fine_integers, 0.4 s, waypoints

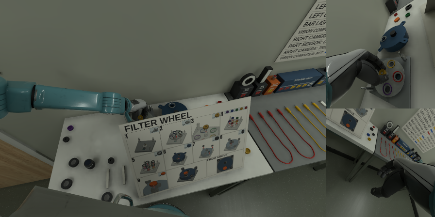R 142 -466 86, 0 0 -100, 100 0 0, 44, tips 15 17 124, 24 76 126, 7 77 125. L 485 185 49, 0 1 -100, -91 41 1, 17, tips 17 -31 124, 24 -61 125, 7 -63 126. Base. Head 10 52. Camera 122 13 617, 60 11 -79, 18 -98 0
14185,-46599,8604,22190,22215,44,4409,1526,1717,12445,2390,7595,12563,693,7657,12535,48473,18511,4914,-17076,26308,210,1657,1703,-3069,12393,2425,-6109,12501,679,-6345,12573,0,0,0,1806,9094

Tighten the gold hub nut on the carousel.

14191,-46595,8601,22195,22213,37,4426,1522,1792,12443,2387,7608,12562,697,7672,12537,48729,18770,4972,-12077,28978,27,152,1576,-4075,12066,2292,-5767,12388,645,-5647,12337,0,-2,1,1802,9094
